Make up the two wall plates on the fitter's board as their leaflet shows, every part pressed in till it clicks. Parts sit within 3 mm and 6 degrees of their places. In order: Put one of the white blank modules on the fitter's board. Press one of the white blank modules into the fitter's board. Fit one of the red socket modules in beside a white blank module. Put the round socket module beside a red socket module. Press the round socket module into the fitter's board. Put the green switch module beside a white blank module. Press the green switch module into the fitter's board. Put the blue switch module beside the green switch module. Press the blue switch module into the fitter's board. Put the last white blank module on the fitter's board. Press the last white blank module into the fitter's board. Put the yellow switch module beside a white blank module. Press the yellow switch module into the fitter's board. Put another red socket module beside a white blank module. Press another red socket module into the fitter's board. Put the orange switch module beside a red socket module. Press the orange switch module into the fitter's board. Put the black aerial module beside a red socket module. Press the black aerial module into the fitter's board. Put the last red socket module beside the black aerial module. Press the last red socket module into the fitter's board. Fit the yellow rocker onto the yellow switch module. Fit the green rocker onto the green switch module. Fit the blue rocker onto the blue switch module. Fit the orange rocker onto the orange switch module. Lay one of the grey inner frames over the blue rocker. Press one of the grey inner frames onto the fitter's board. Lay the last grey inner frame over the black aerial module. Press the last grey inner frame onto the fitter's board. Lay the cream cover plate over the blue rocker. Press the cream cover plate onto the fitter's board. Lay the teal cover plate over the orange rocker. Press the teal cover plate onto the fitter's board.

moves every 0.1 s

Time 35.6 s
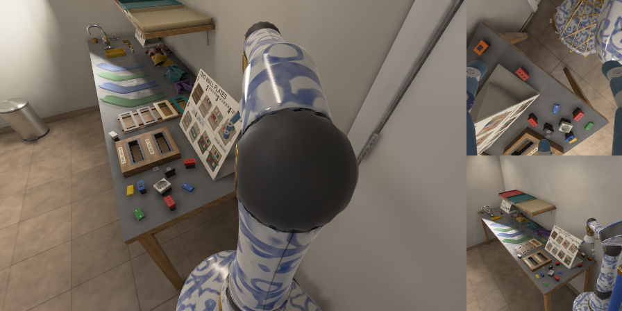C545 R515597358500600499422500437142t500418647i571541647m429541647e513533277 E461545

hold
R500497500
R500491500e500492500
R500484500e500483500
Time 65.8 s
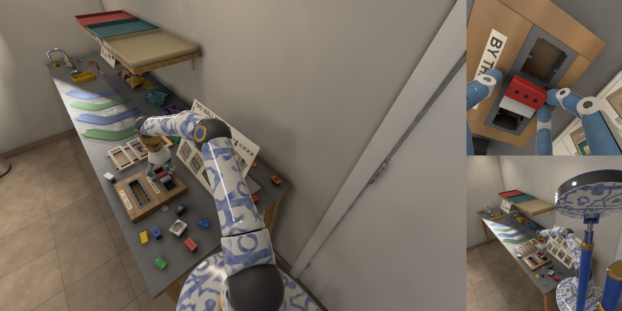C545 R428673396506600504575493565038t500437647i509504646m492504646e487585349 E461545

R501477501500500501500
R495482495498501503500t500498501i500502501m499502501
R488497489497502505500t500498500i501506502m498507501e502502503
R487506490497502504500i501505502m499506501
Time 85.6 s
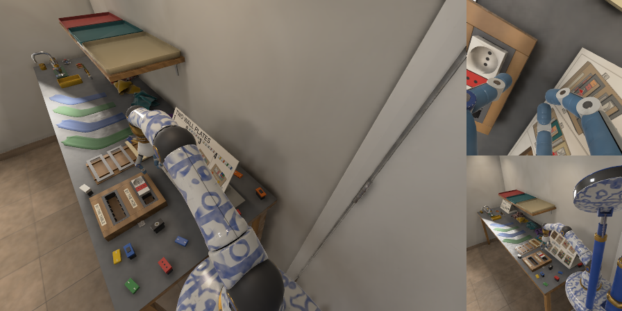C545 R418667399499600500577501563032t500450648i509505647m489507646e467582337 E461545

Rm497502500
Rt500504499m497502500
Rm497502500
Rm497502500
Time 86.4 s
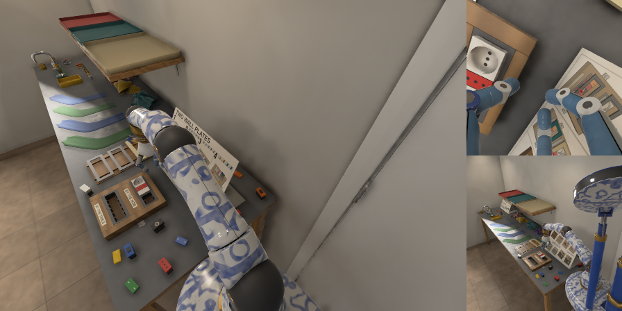C545 R418667399499600500577501563032t500458647i509505647m482511646e467582337 E461545

R502494501499496501500m489506501
R504488502498492503500m489506501
R506482503498488504500m489506500
R508479503497484505500
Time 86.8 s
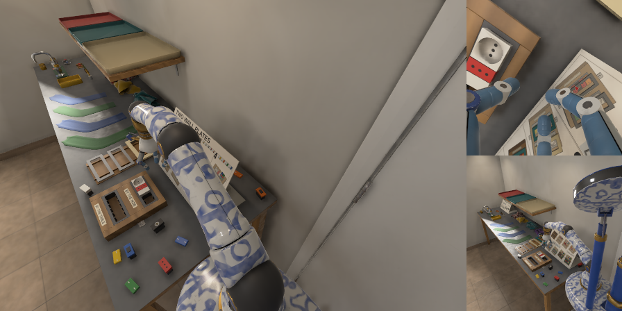C545 R419662400496600497569505572042t500458647i509505647m470518647e470580338 E461545

R509476503497483506500
R509476503498483506500
R509476503498482506500
R510476503498482506500
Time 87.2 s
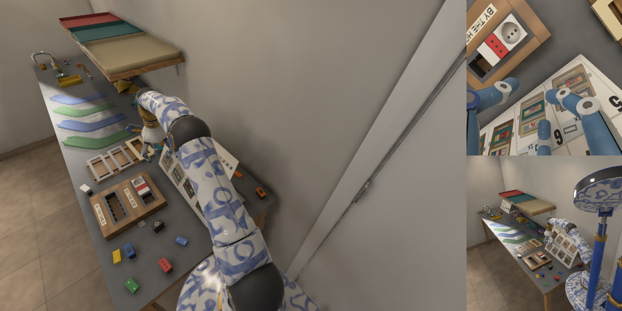C545 R422653401489599493550512586045t500458647i509505647m465520647e476577340 E461545

R510477503499483507500
R510477503500483507500
R511476503501483507500
R511477504501483507500
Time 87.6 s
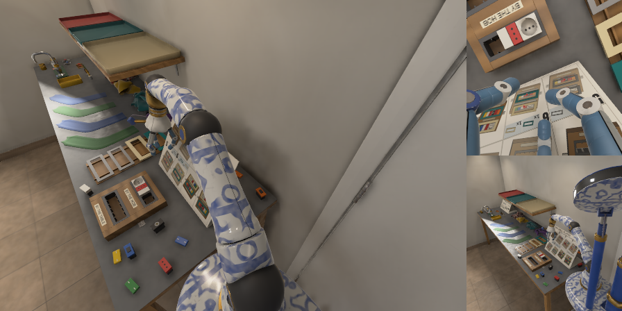C545 R427641402480597488521516596046t500458647i509505647m465521647e483574341 E461545

R512477504502483507500
R512478504502483507500
R512478503503483506500
R513478504504483506500
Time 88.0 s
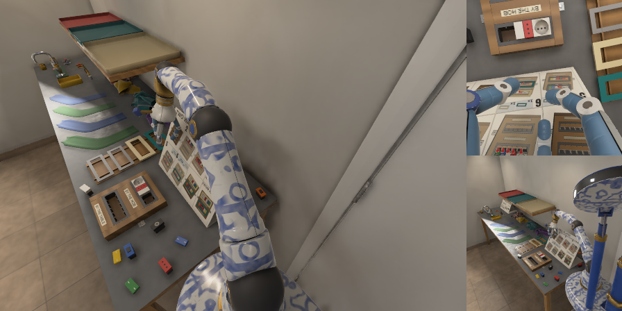C545 R432631404474595486493513599046t500458647i509505647m465521647e488572342 E461545

R514478504505483506500
R515479505505483506500
R515480505506484505500
R517481506507484505500
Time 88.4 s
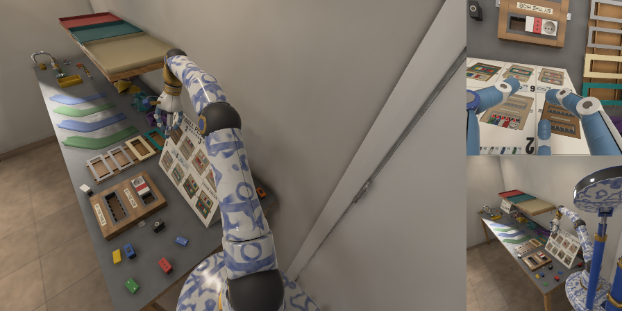C545 R438622406469594486467503594046t500458647i509505647m465521647e494570342 E461545

R518482506507483504500
R519484508508483503500
R520486508508484502500
R522487508508484501500
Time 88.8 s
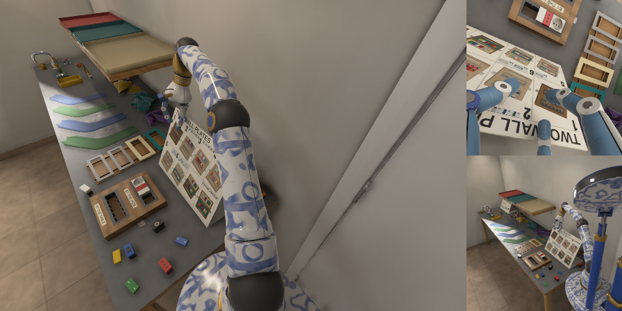C545 R446614409467594489444490582046t500458647i509505647m465521647e498568342 E461545

R523490510509484500500
R524494511510484499500
R525497512510485498500
R526501513509485497500
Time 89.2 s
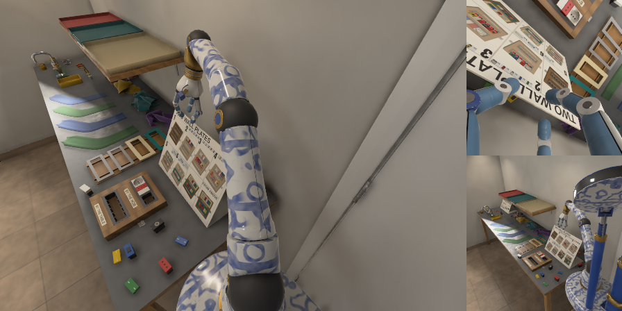C545 R457611415470595495426480564046t500458647i509505647m465521647e502567342 E461545

R527507514509485495500
R528513515509485493500
R528520515509485492500
R527528514508487490500
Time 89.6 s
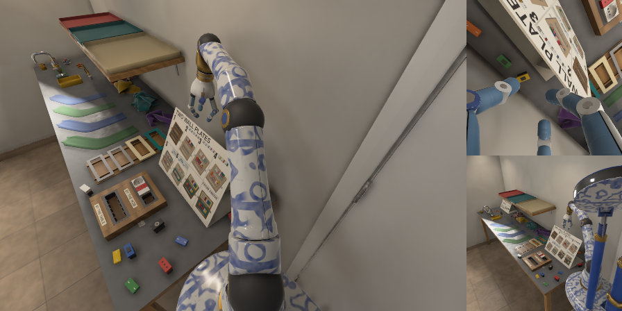C545 R469617421478598502412480542046t500458647i509505647m465521647e506568343 E461545

R524537512507489488500
R521544509507492487500e507497498
R516549505505495488500
R512551501503498490500
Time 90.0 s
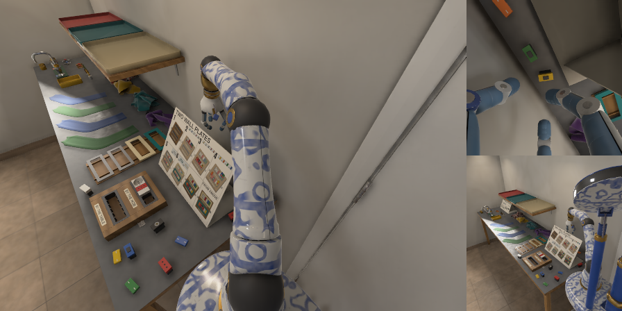C545 R479636425495600508404493528046t500458647i509505647m465521647e509568343 E461545

R509554498501500492500
R507553496499502495500
R504551495498503497500
R503547495497502499500
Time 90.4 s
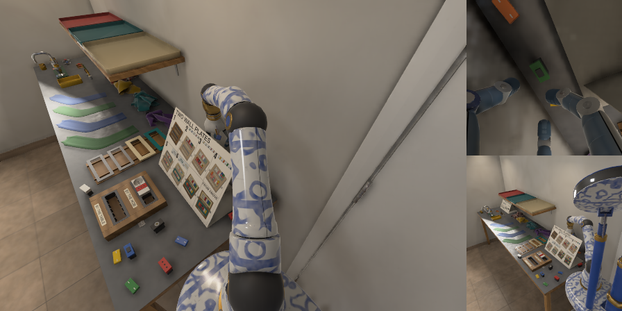C545 R483659424503600507404501530046t500458647i509505647m465521647e508572346 E461545

R502538495497502500500
R502527496498502500500
R501514498
R500504499
